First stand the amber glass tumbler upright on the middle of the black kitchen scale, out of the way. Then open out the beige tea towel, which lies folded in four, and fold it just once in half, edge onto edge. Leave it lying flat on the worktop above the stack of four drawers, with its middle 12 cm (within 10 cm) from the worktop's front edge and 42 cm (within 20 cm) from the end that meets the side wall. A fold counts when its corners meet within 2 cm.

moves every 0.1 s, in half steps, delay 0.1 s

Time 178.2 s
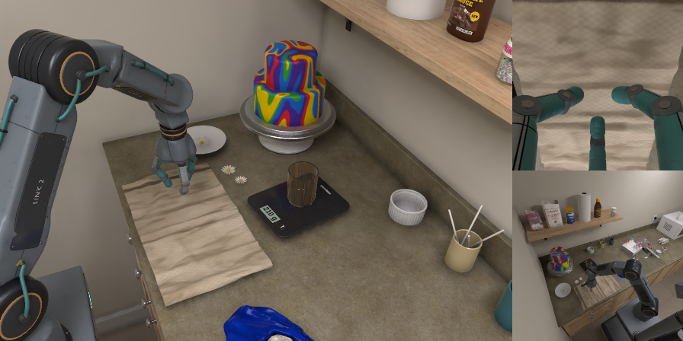C539 R459693476499600502600501491036t500474647i523513647m478513647e426583419

R551512379
R551514379
R551518379
R551520379
R551522381
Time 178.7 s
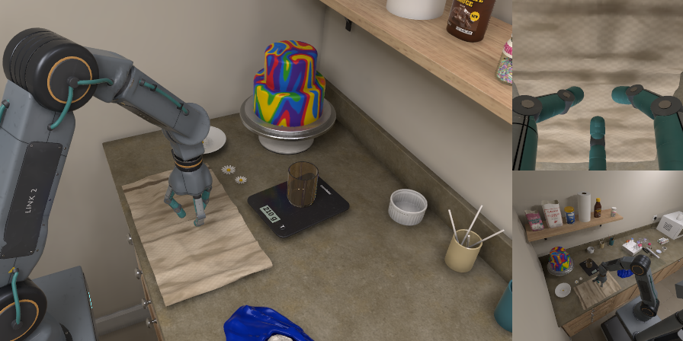C539 R469696451499600502600501492036t500474647i523513647m478513647e430580408

R551522381
R551522381
R548522386
R534516418
hold
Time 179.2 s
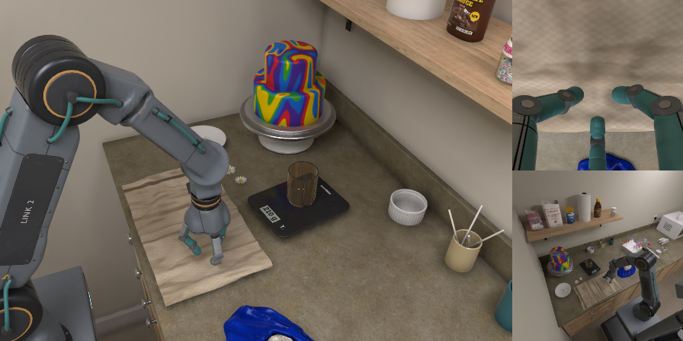C539 R480701427499600502600501492036t500474647i523513647m478513647e437579398

hold
hold
hold
hold
Rt500509502i493496501m490506500
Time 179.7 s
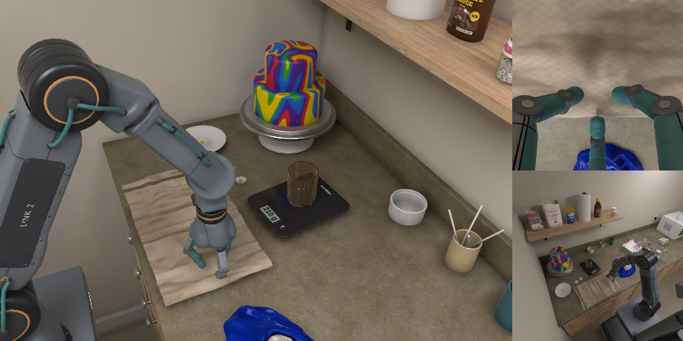C539 R481702424499600501600501492036t500474647i523513647m478513647e437579398

hold
Rt500511500i493496501m490506500
Rt500510498i492495500m489506500
Ri492495499m489506500
hold
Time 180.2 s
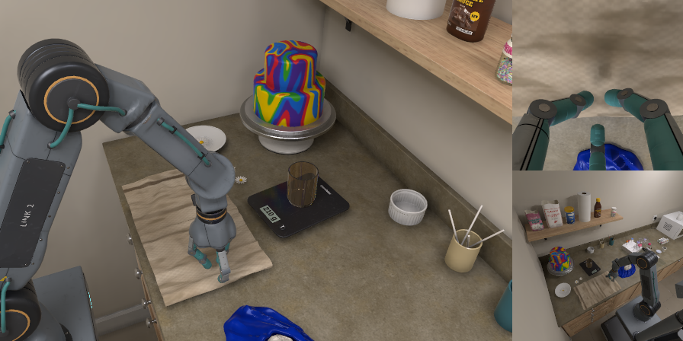C539 R481702424499600501600501492029t500489647i512507648m463521647e437579398

R500498498
hold
hold
R502516498
R501532496
R501538496
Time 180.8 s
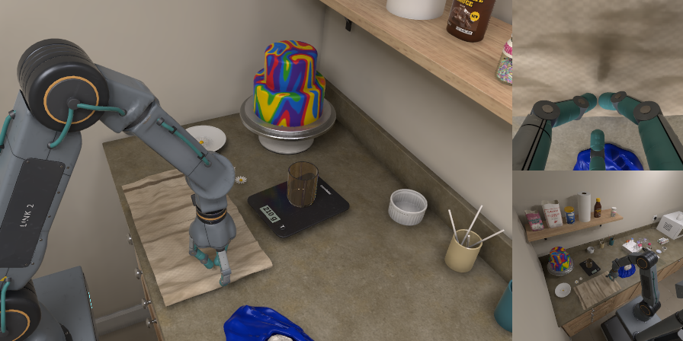C539 R481703424499600501600501492029t500490646i509505647m458524647e439580398

R502532498
hold
R500508498
hold
Rm499501499
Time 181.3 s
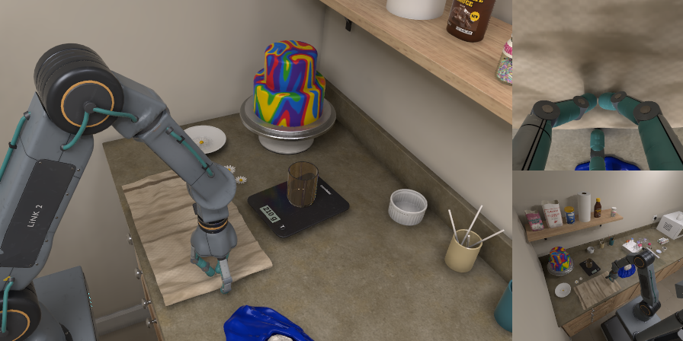C539 R481708424499600501600501492029t500490646i509505647m459524647e441582400

Rm498502499
Rm497502499
hold
Rt500504500i496498500m504497500
Rm505497501
Rt500504500i496498500
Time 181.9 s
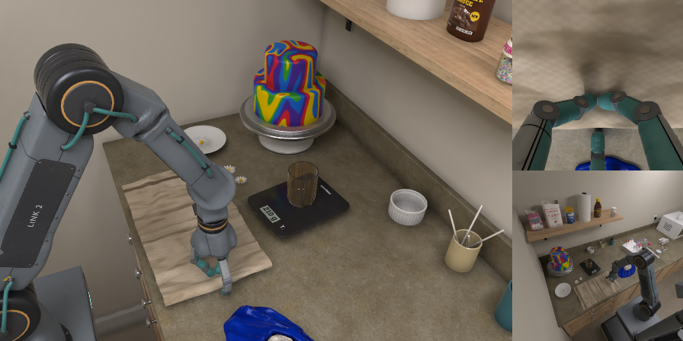C539 R481708424499600501600501492027t500492646i507504647m458524646e441582400

Rt500505500i496497500m504498501
Rt500505500i495497500m504497500
Rt500506500m504497500
Rt500506499i495496499m505497500
Rm505498500
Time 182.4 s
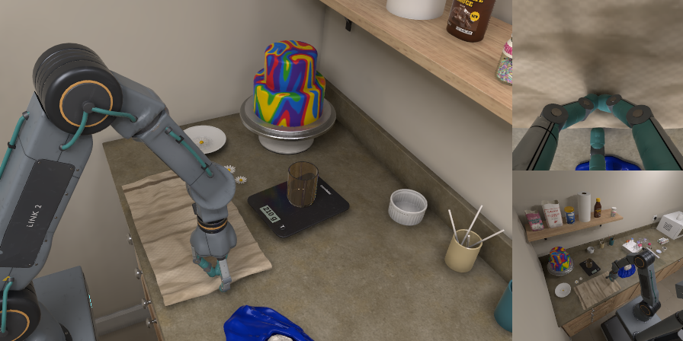C539 R481707424499600501600501492020t500494649i504505649m464521647e441582399

Rm505498500
Rm505497500
Rm504497500
Rm504497500
Rm505497500
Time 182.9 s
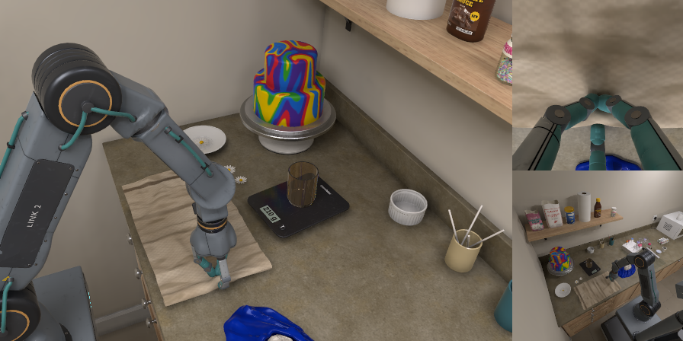C539 R481707424499600502600501492015t500494649i504505649m470517647e441582399

hold
Rm505497500
Rm505497500
Rm505497500
Rm505497500
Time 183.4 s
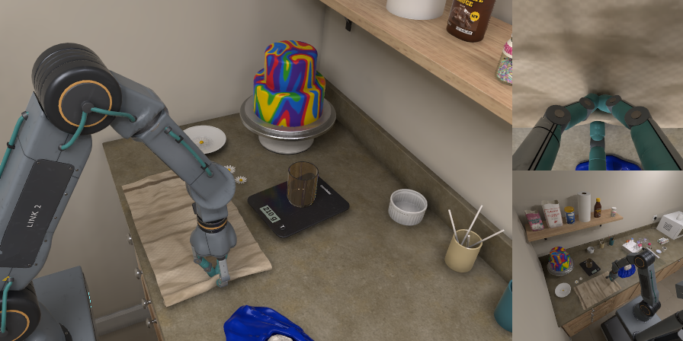C539 R481707424499600502600501492010t500494649i504505649m476513647e441582399

Rm505497499
Rm505497499
Rm505498500
Rm504498500
Rm504498500
